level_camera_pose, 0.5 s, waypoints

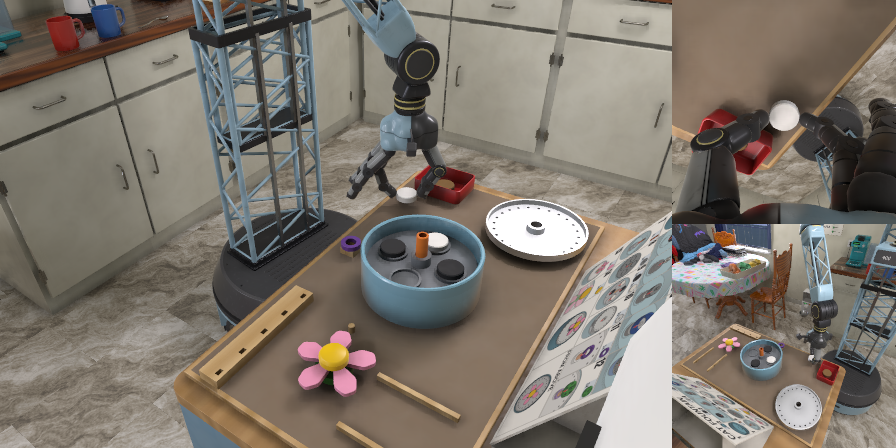R 123 613 990, 0 100 -1, -99 0 11, 40, tips 0 -32 176, 30 113 166, 0 31 178, -30 113 166. Camera 666, -2 58 82, 100 4 0
R531653497500600499401500511040t500500500i500500500m500500500r500500500

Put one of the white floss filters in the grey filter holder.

R526633477500600500402500521025t500502499m500496500r500505496
